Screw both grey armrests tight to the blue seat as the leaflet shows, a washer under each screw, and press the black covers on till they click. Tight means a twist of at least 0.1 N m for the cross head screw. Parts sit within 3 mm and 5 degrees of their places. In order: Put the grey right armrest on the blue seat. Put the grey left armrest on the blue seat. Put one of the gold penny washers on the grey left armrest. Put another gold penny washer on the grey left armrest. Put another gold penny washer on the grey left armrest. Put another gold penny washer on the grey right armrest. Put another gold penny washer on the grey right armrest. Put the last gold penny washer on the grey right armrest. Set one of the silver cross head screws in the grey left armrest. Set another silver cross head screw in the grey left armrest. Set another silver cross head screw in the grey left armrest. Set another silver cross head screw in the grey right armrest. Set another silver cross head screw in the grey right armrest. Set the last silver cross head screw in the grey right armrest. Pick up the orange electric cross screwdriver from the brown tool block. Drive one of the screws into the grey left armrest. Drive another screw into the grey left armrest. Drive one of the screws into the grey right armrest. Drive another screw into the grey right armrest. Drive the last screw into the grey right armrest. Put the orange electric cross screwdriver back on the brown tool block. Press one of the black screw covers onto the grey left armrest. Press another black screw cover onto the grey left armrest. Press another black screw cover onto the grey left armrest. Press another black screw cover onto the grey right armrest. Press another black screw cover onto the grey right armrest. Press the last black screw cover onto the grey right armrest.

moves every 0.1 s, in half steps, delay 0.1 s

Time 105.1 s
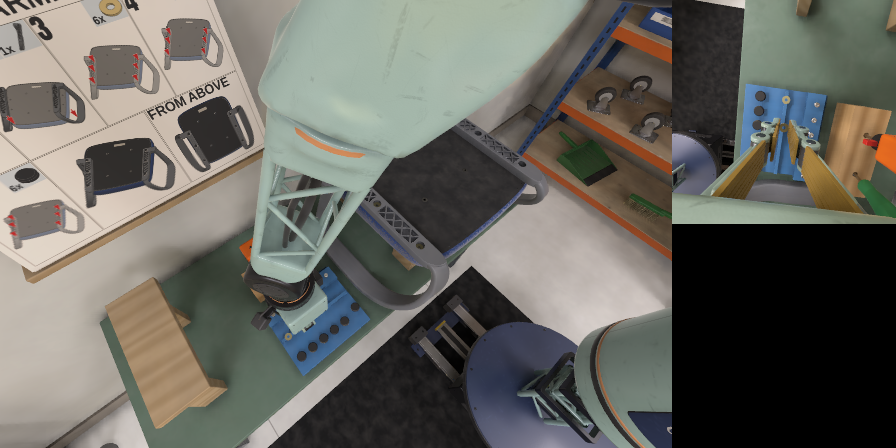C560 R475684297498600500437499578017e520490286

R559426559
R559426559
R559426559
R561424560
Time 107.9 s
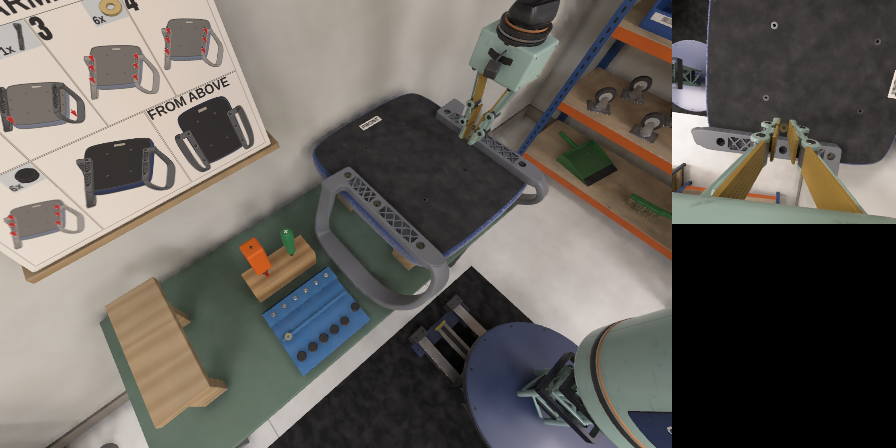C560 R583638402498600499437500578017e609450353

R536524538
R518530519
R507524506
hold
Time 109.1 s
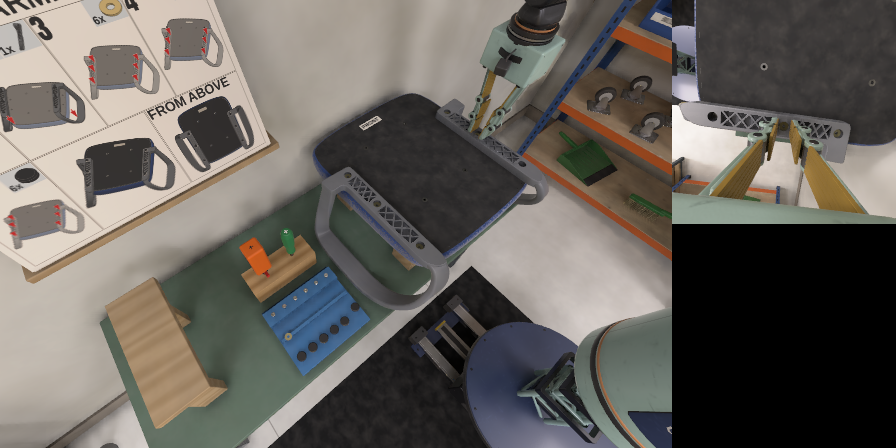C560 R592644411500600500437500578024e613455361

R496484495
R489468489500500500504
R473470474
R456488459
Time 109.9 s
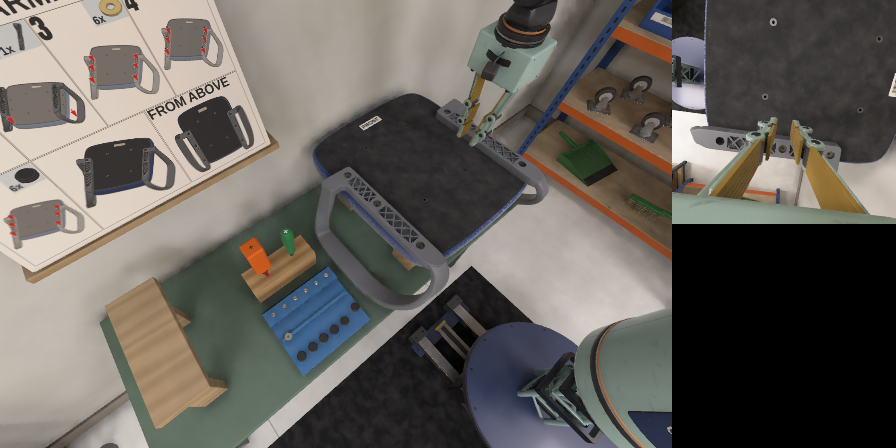C560 R579638398500600500438500578028e605449351

R421496423
R421496423
R421496423
R420498426
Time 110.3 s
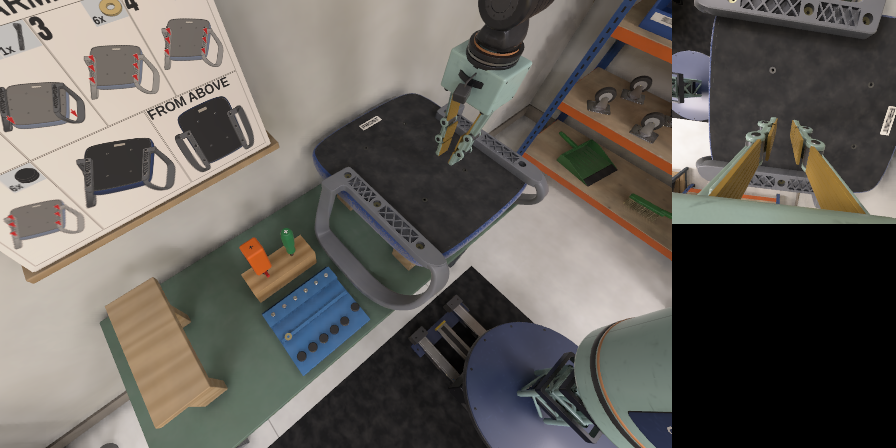C560 R562638382501600501438500578028e593447340

R420498426
R420498426
R421496423
R421496423
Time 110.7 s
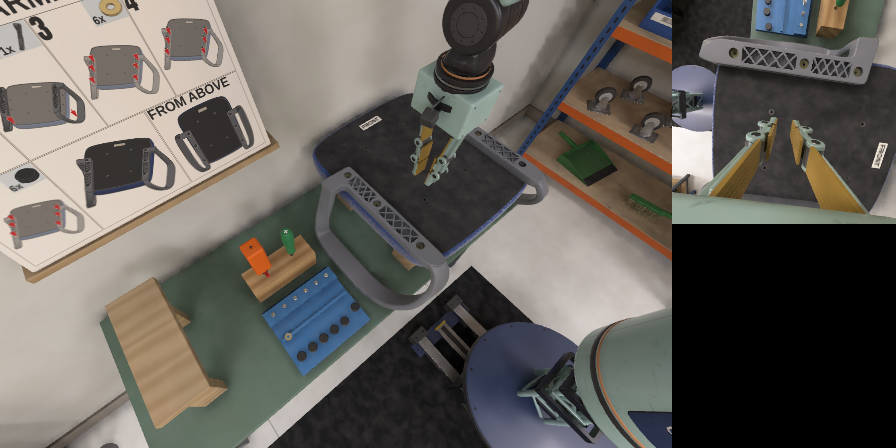C560 R545637366501600501438500578028e581447329

R422498425
R422500425
R420500424
R418502424
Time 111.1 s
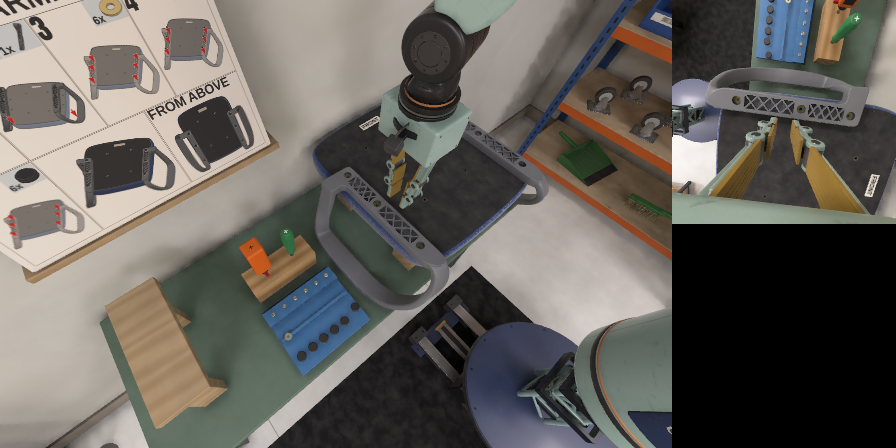C560 R529637350501600501438500578028e571447317

R420512426
R423522427
R425536428
R431546430
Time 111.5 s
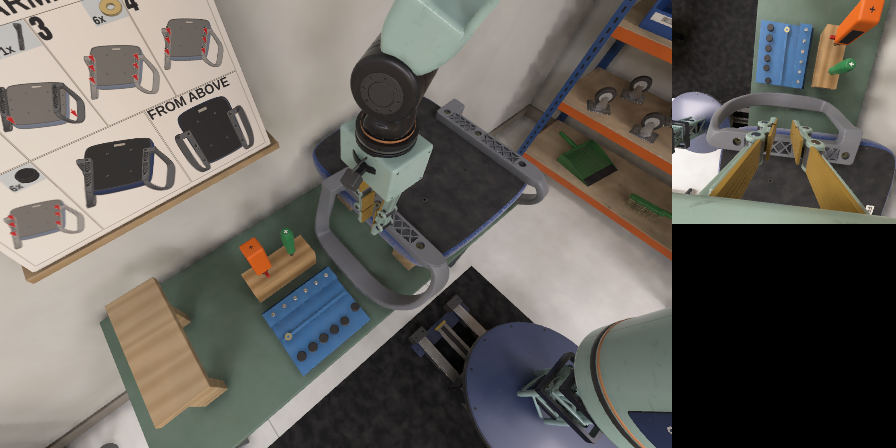C560 R512639334501600501437500578028e560450307

R433556436
R435562437
R434566440
R435566441
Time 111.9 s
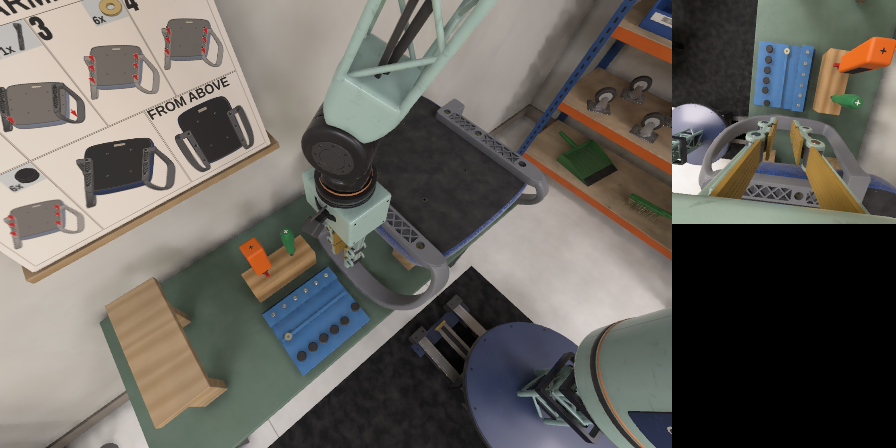C560 R498650320501600501437500578028e546460299

R435564441
R437566441
R438566438
R436564439
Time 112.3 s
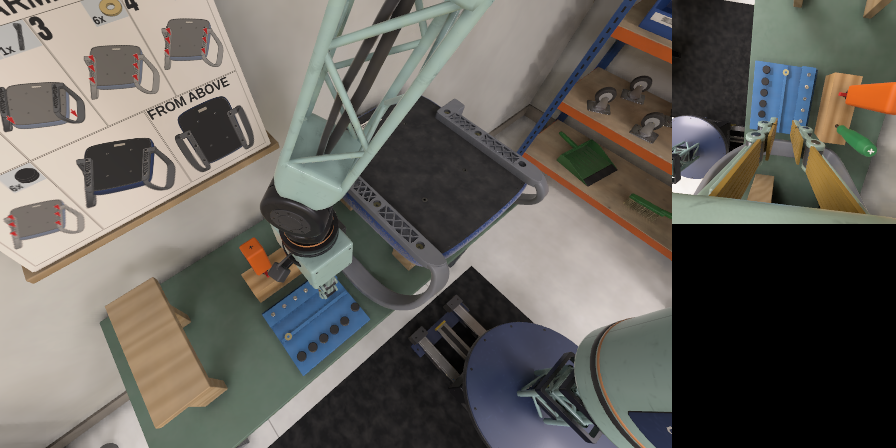C560 R485663307501600500437501578028e533473291

R433564438
R437566441
R443570447
R451572457
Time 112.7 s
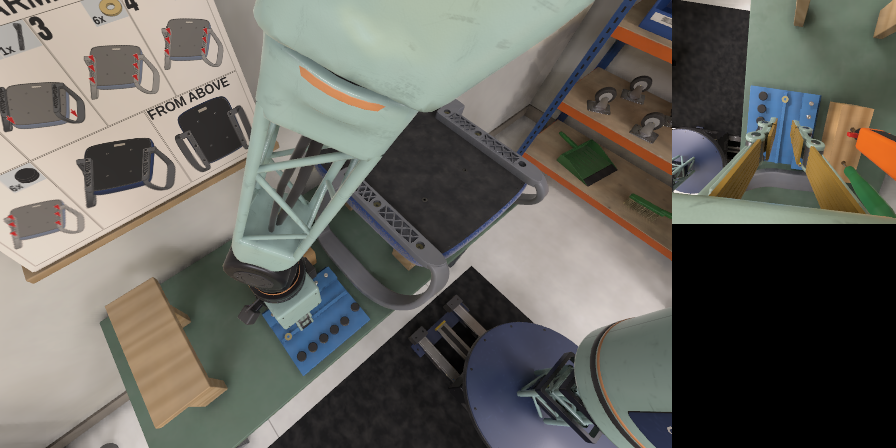C560 R471677294502600500438501578028e521487282

R468566473
R486552490
R496528500
R500510500
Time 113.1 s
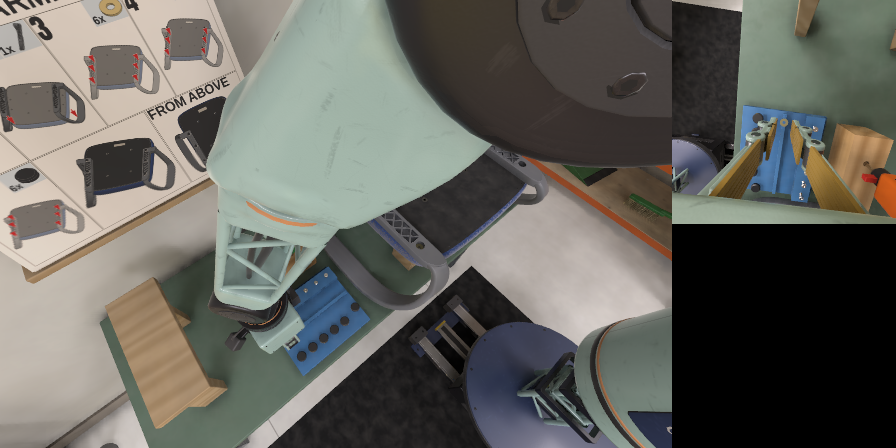C560 R464690288501600500437501578028e514500278

hold
hold
R500514500
R500524500
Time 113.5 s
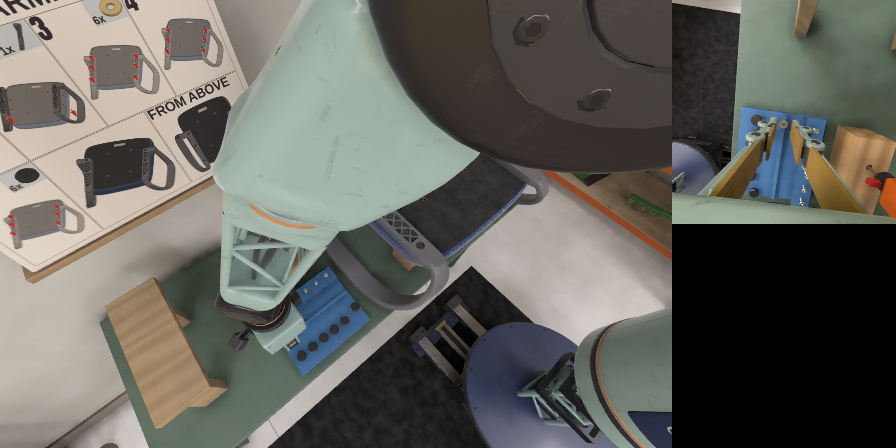C560 R464691288500600500437500578028e514500279

R500528500
R500518500
hold
hold
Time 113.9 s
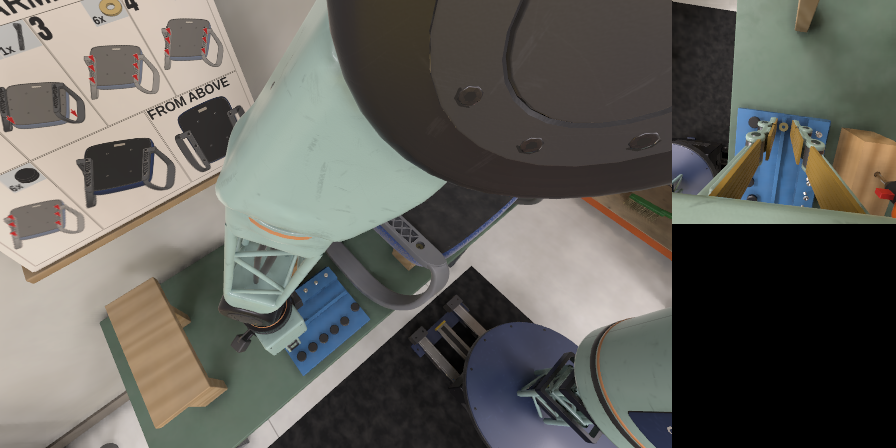C560 R464696288500600500437500578028e512504279

R500500500
R500502500500500500485
hold
hold
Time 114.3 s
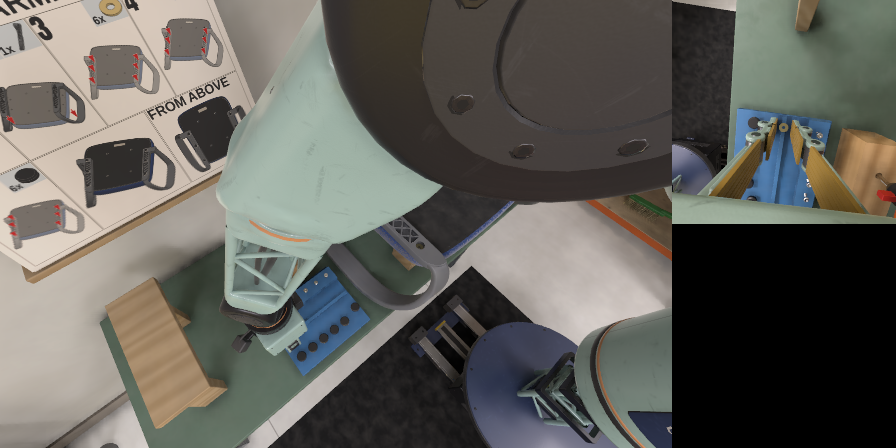C560 R464697288500600500437500578028e512505279

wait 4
R500500500500500500495
hold
hold
R503476501
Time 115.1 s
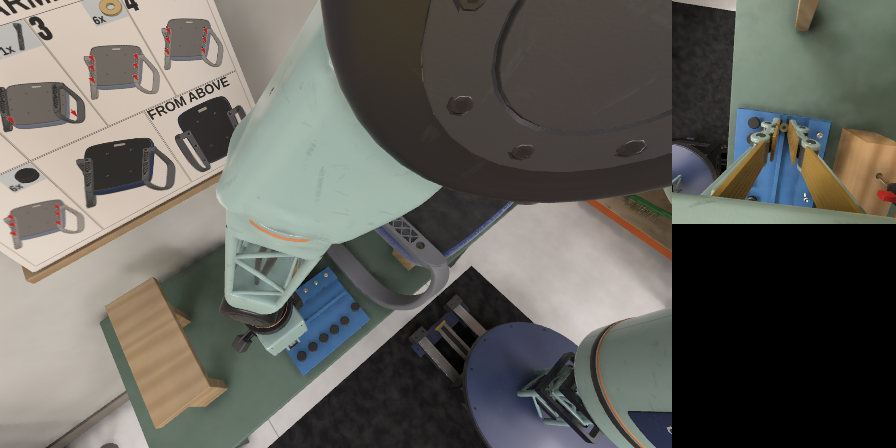C560 R464697288500600500437500578017e512505279

R508452503
R525432516
R546430530
R562430540
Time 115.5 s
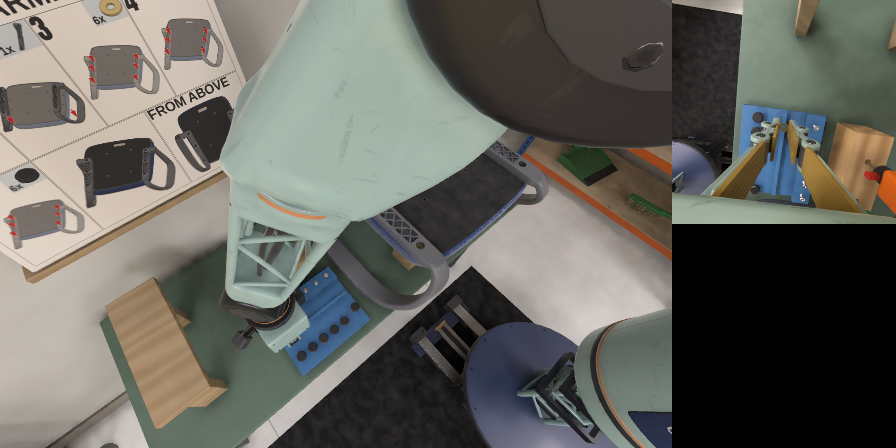C560 R467688289499600500437499578017e516496279

R570430544
R571434546
R571432546
R571432546
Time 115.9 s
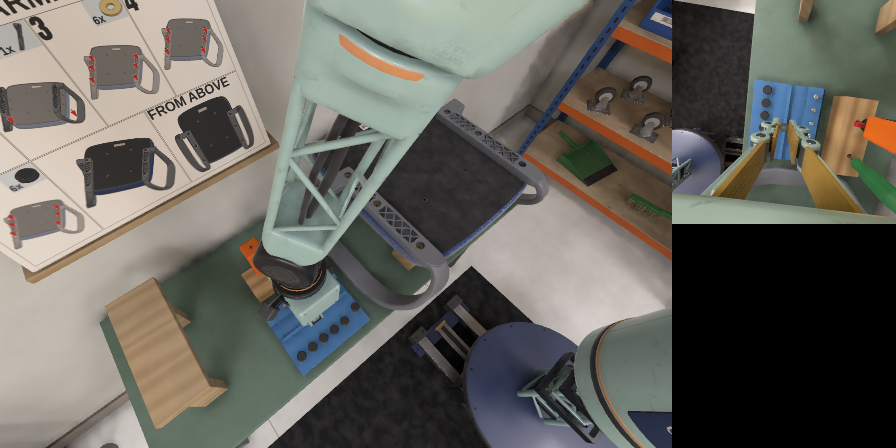C560 R481673298497600500437498578017e527480287

R573432545
R575432546
R575430546
R573430545
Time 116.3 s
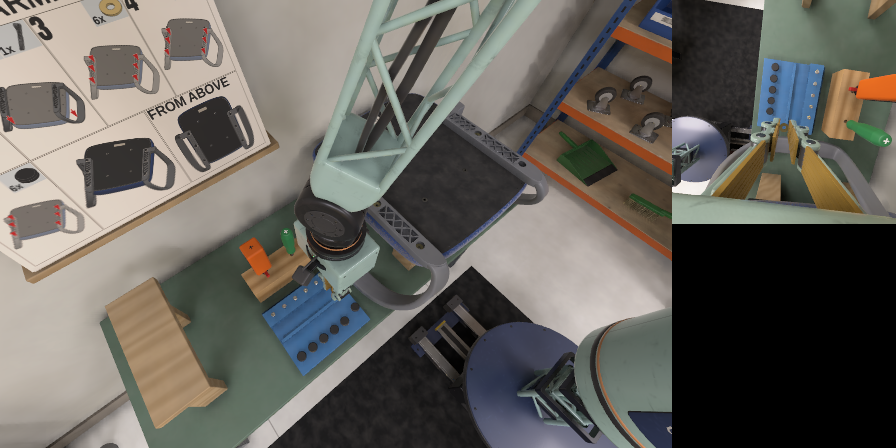C560 R496659308497600500437499578017e540465293

R573432545
R576436548
R581444550
R585456555
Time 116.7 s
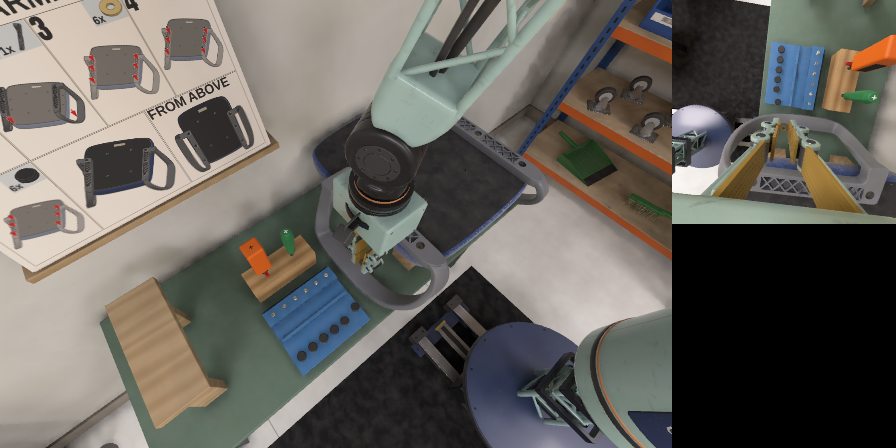C560 R512644318498600500437499578017e555451299

R589466558
R591480559
R591492559
R593502559
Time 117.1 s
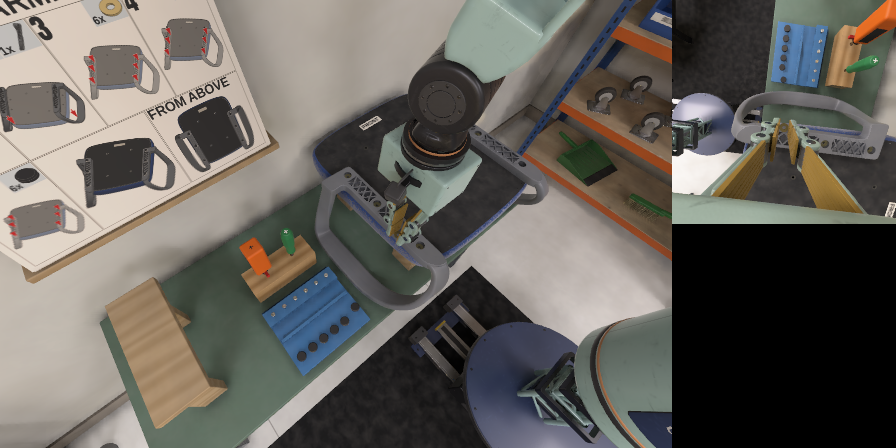C560 R530636330498600499437499578017e570443307

R593504559
R592504561
R592502561
R593502563
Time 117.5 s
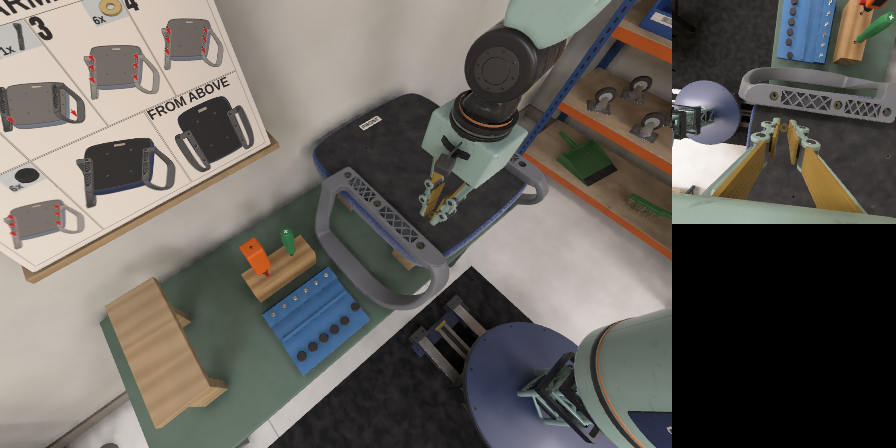C560 R550637342498600499437500578017e581441318

R594504561
R594504561
R594504561
R596504560
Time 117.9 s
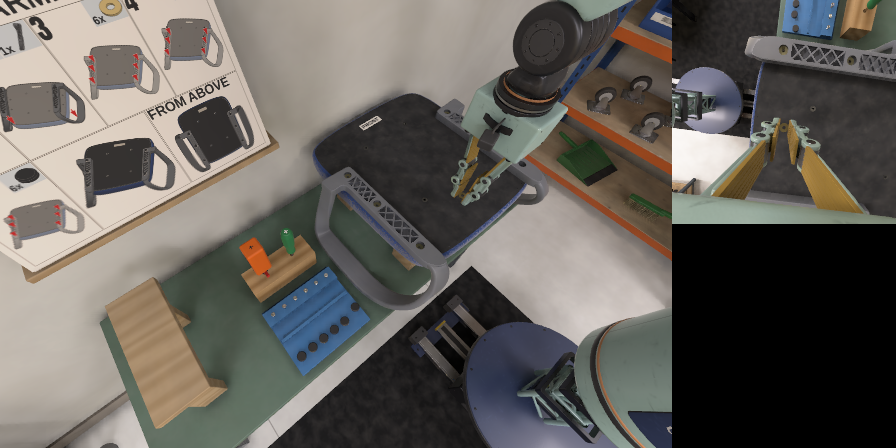C560 R569637355498600499437500578017e593440330

R595506558
R593506559
R593506559
R594506561
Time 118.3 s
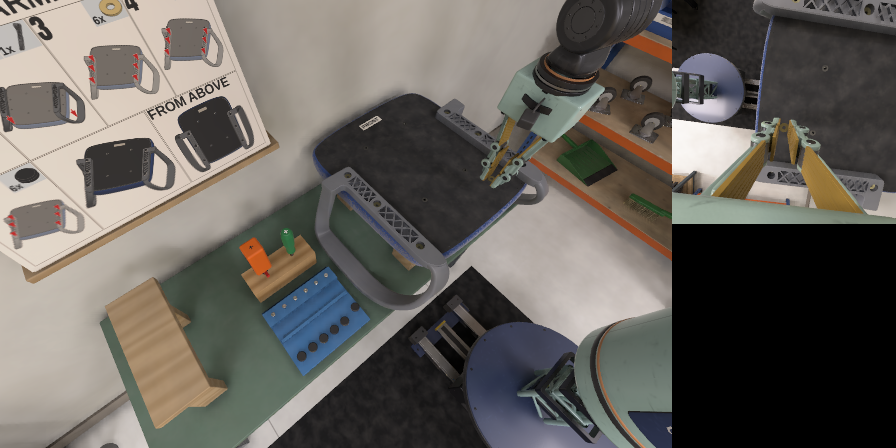C560 R589638367498600499437499578017e607440340

R593504559
R582506552
R568512543
R541524529
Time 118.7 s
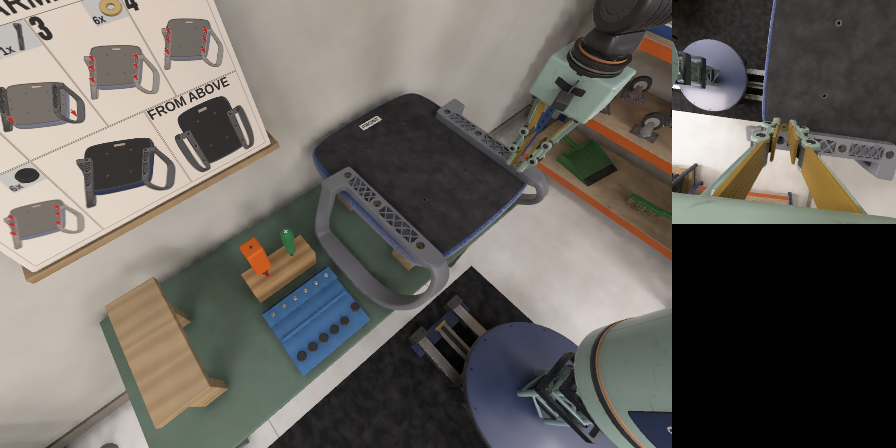C560 R608639379498600499437500578017e622441349

R519530516
R507524506
hold
hold
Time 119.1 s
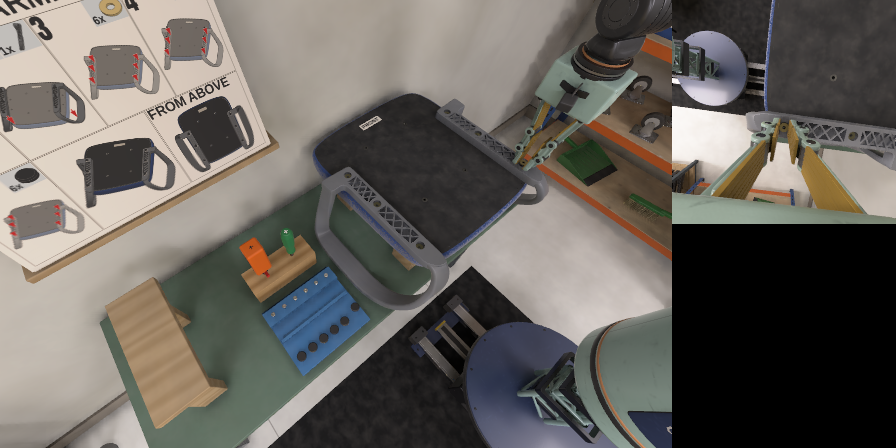C560 R614644383499600499438500578017e624445355

hold
hold
hold
R499498503
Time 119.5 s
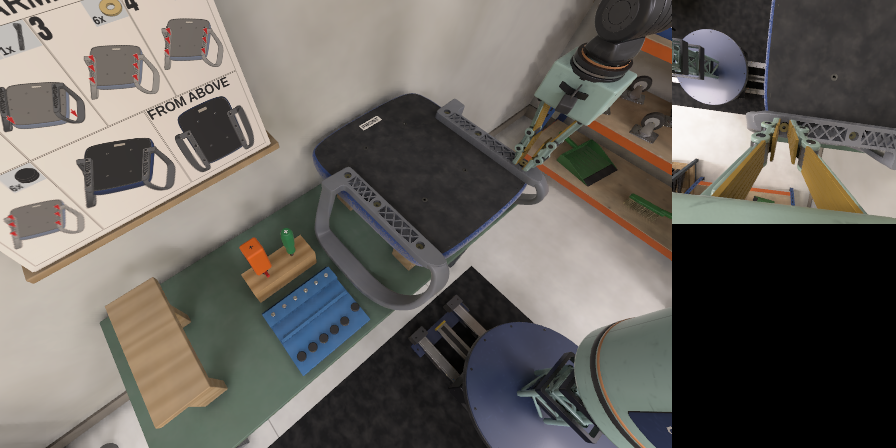C560 R614644383500600500437500578017e624445355

hold
hold
hold
R500500500500500500514
R500498500500500500507
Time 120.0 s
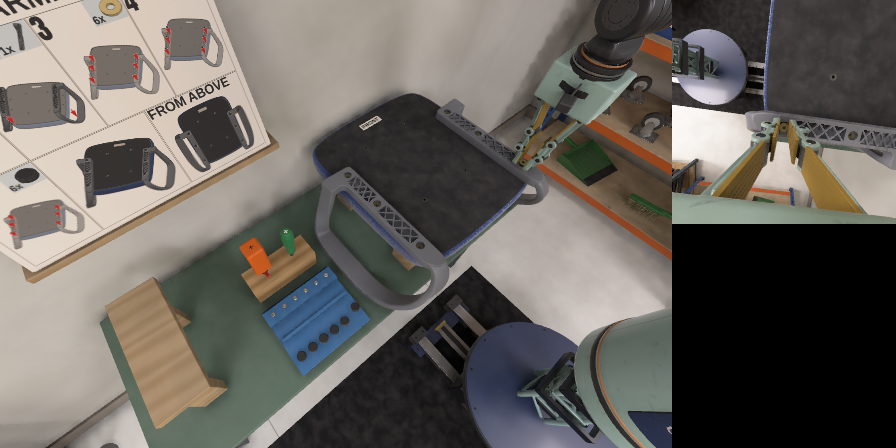C560 R613644383500600500437500578017e624445355

hold
hold
hold
hold
R497482497
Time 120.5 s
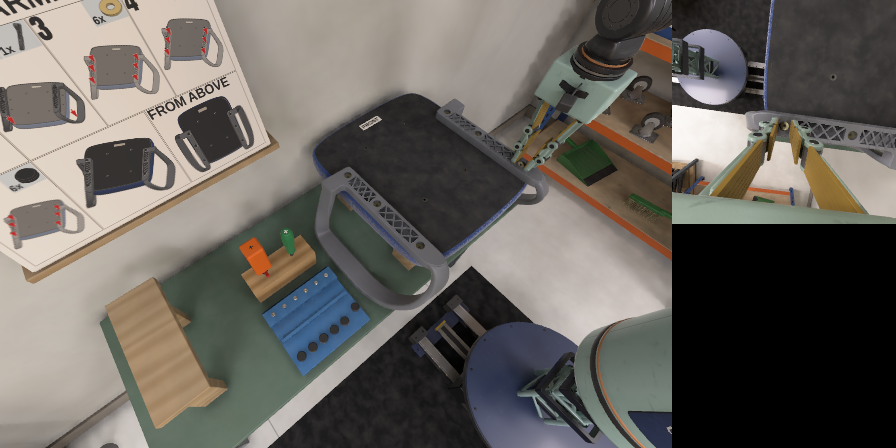C560 R613643383500600500437500578024e624445354

R487466494500500500496
R466468483
R443486475
R418496465
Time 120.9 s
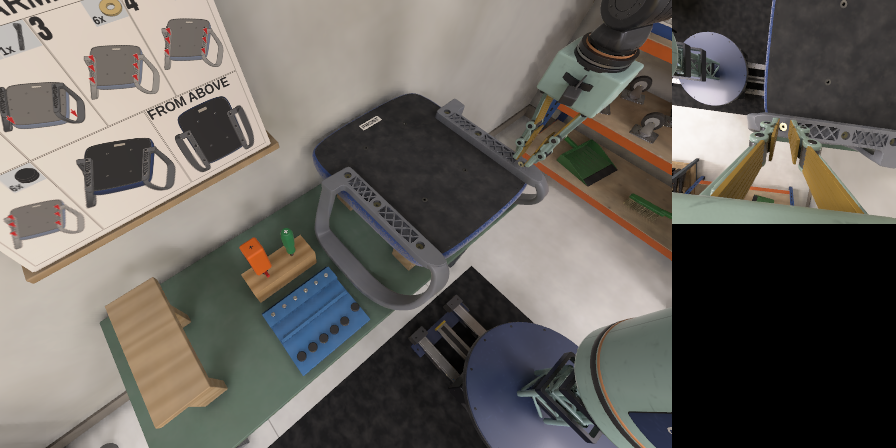C560 R610638382499600500438500578020e623441349

R404496457
R399498453
R399498453
R397498454
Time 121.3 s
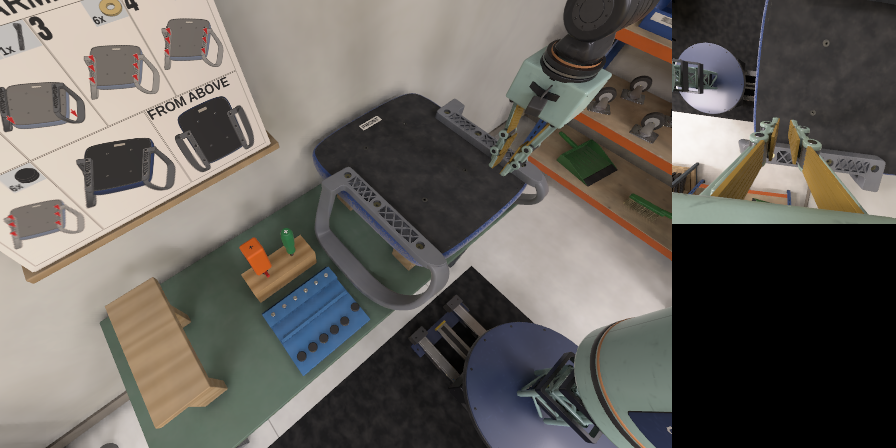C560 R591637373501600500438500578020e608441342

R397500454
R394500453
R394498453
R396498452
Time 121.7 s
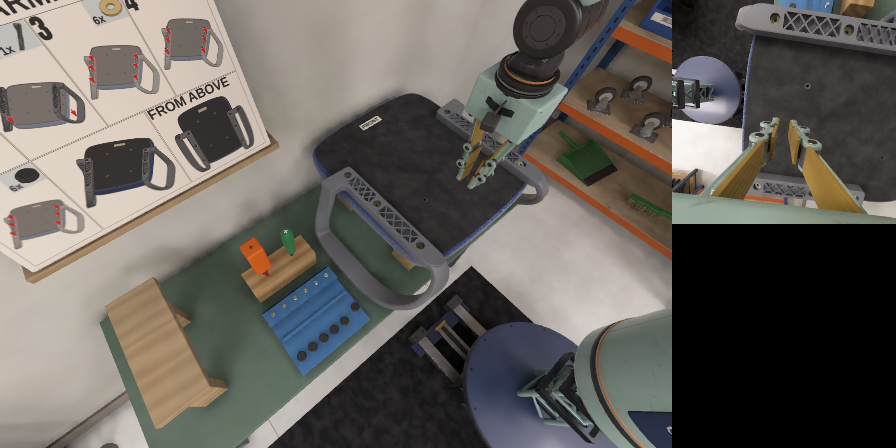C560 R570637364501600501438500578020e593441332

R397500454
R396500452
R394500453
R396500452
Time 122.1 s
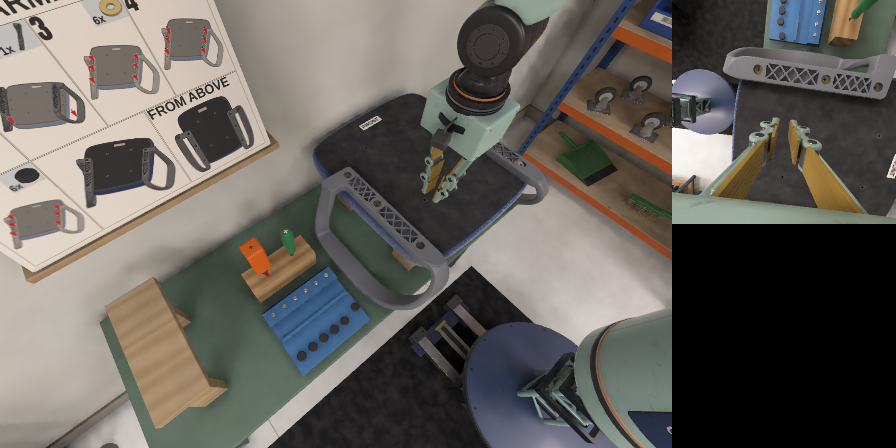C560 R548637354502600501438500578020e580443323

R396500452
R397500454
R399506453
R402524456
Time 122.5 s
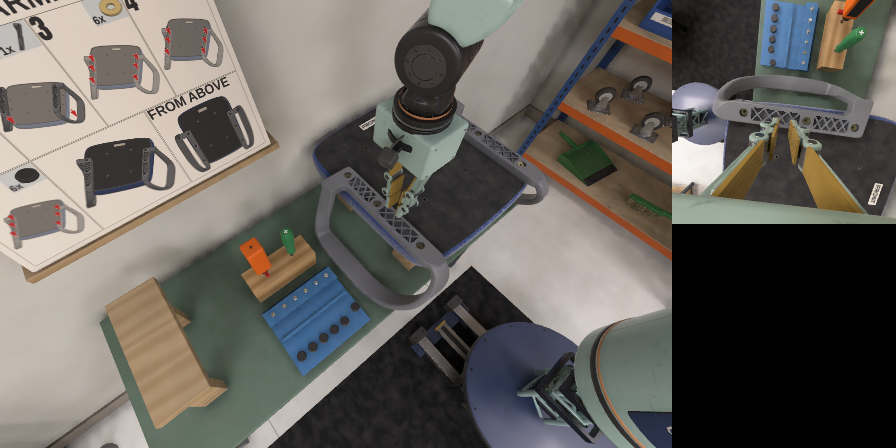C560 R526636344502600501438500578020e569446313

R407544458
R420568464
R432584468
R443594475
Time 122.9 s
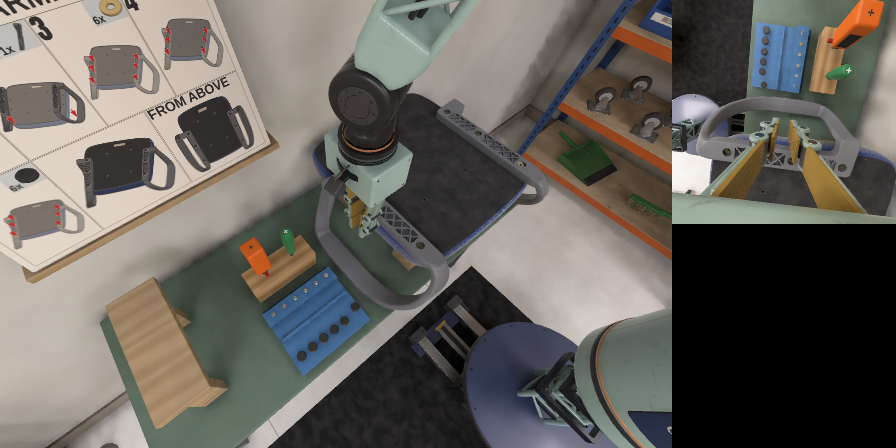C560 R507645335502600500437501578020e554456308

R449598479
R454602479
R455602478
R459600482
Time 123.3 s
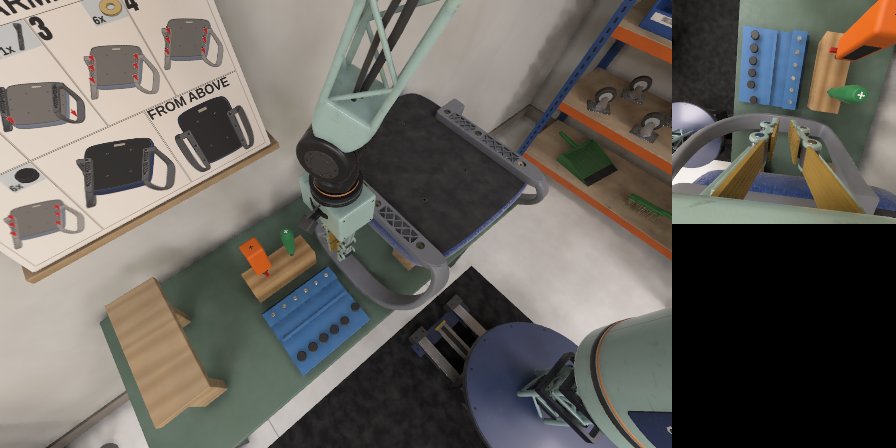C560 R496665330502600500438501578020e539474309

R466596485
R477580491
R488558496
R498530501
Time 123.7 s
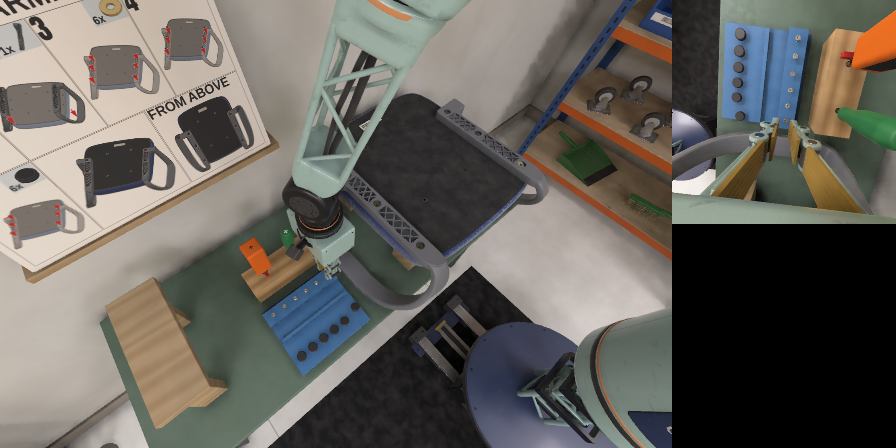C560 R488684327502600500437501578020e528491309

hold
hold
R500500500
R500502500
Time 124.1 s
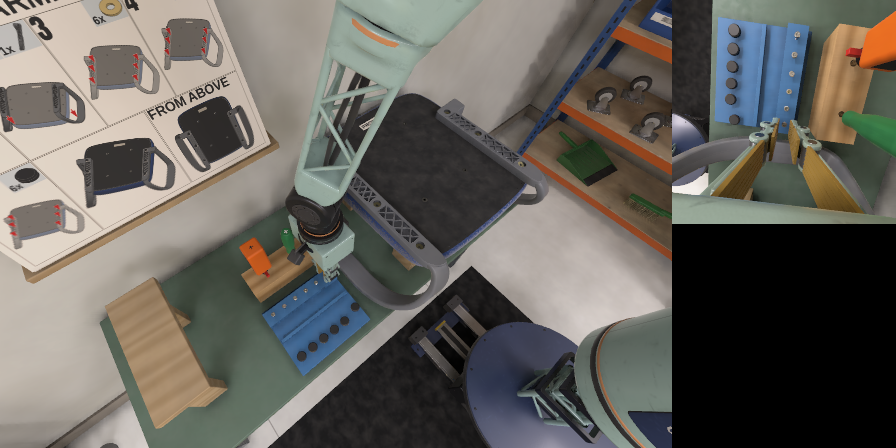C560 R488688327500600500437500578020e527494310

R500510500
R500518500
R500520500
R501514502
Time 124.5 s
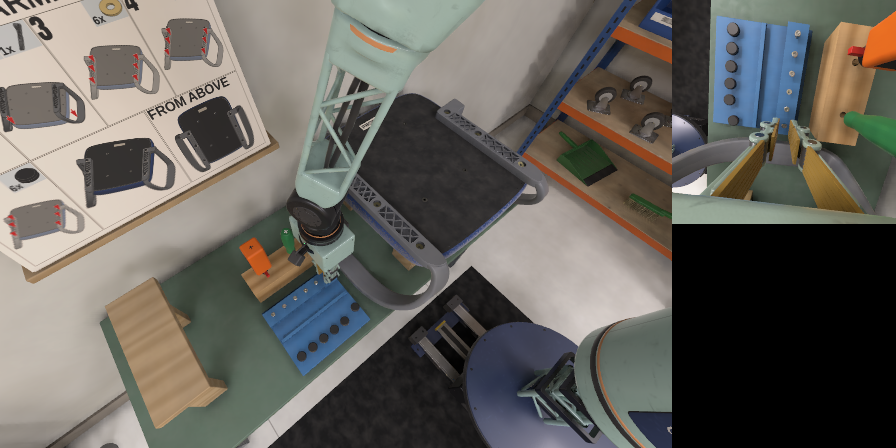C560 R488690327500600500437500578020e526495310

R501508502
hold
hold
R498500501500500500480
